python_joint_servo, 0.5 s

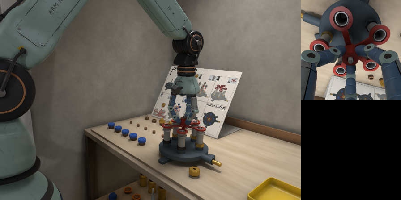R joints 6 23 101 1 48 -88, 474 -47 139, -1 0 -100, 14 99 0, 20, tips 0 -18 146, 15 8 146, -17 9 147. Torso joints 255. Camera -91 -538 379, 63 74 -23, 76 -65 0
arm.servo_j([0.097, 0.402, 1.758, 0.020, 0.840, -1.538])
arm.gripper.move(0.020)
arm.move_thumb(0.000, -0.018, 0.146)
arm.move_index(0.015, 0.008, 0.146)
arm.move_middle(-0.017, 0.009, 0.147)
torso.move(0.255)

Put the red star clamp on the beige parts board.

arm.servo_j([0.113, 0.346, 1.693, 0.021, 0.961, -1.553])
arm.gripper.move(0.005)
arm.move_thumb(0.000, -0.007, 0.141)
arm.move_index(0.000, 0.002, 0.138)
arm.move_middle(-0.001, 0.001, 0.138)
